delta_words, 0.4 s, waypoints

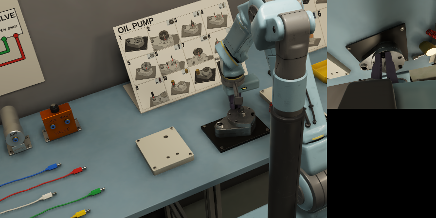R 111 898 1137, 0 100 1, 97 -1 26, 8. Camera 972, -7 61 79, 99 12 0

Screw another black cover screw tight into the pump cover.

R away 4 cw 54 close 8
